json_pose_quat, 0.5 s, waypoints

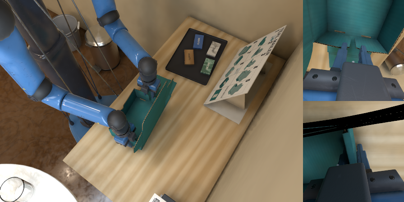R 377 -187 826, 14 -1 -99, -1 -100 0, 18. L 361 53 885, -2 1 -100, -100 1 2, 30. Base. Camera 667 -453 1912, -24 41 -88, 90 44 -4
{"right": {"position": [0.377, -0.187, 0.826], "rotation": [0.002, 0.997, -0.006, 0.071], "gripper": 0.018}, "left": {"position": [0.361, 0.053, 0.885], "rotation": [0.005, 0.702, -0.712, -0.009], "gripper": 0.030}, "base": [0.000, 0.000, 0.000]}

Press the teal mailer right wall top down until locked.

{"right": {"position": [0.376, -0.188, 0.830], "rotation": [0.004, 0.984, -0.007, 0.178]}, "left": {"position": [0.360, 0.053, 0.882], "rotation": [0.006, 0.702, -0.712, -0.010]}}
